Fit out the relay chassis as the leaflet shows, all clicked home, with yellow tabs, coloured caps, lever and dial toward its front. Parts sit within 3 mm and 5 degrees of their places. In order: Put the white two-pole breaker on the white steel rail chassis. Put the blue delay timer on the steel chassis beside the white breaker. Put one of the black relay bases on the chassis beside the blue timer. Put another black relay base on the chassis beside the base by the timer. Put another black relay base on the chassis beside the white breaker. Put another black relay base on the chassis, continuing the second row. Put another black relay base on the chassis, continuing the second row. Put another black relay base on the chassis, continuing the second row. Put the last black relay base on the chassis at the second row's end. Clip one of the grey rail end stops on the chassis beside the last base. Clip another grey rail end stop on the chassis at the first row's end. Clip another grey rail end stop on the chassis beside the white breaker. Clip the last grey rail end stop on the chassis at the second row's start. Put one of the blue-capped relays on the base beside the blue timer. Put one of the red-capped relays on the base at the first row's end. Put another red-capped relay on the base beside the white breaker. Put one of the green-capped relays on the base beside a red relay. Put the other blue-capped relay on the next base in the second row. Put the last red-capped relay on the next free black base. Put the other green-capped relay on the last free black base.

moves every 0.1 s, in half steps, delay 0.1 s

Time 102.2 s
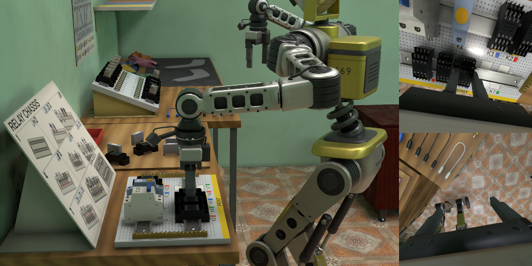C515 R557569754500600500557500582110e619544776 L494610534499600500496500600028e566548537

L503504501
L502498504
L502496504
hold
hold
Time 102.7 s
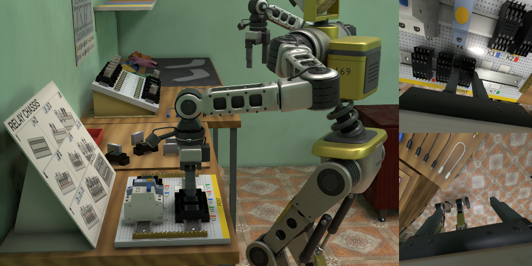C515 R557569753500600500557500582110e619544776 L494610534500600500496500600028e566548537

L501496502500500500515
L501498502500500500508
hold
L500498500
L500488500
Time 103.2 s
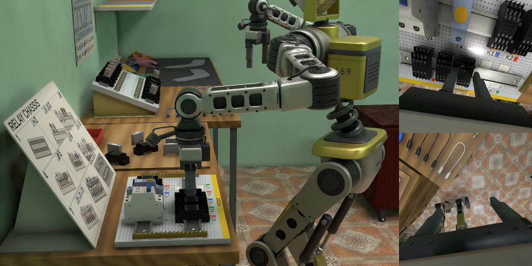C515 R557569754500600500557500582110e619544776 L494610534500600500496500600036e566548537

L499476503
L495468512500498500500
L489466526500496500500e488498499
L481478550500490500500e475502499
L471490576500486500504e463498499
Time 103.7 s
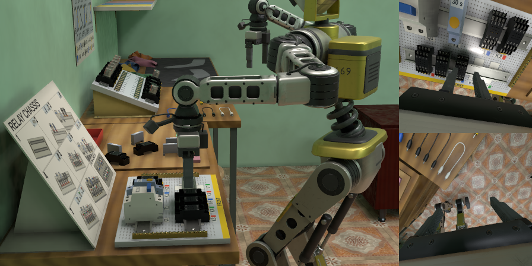C515 R557569754500600500557500582110e619544776 L492602539500600500493500600036e565546537

L462496601500482500500e442502501
L456498620500478500500e428502504
L457498630502476499500e414496508
L461500633502476499500e404490516
L461502630500476500500e398492526
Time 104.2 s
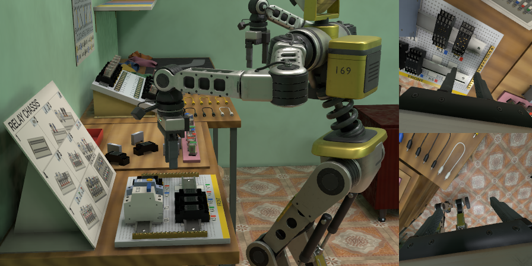C515 R557570754500600500557500582110e619543776 L481601569500600500474500597040e549546537

L460504627500474500504
L455504627501474502500
L454504629502476499500
L454500629502476499497
L459500625501476502500
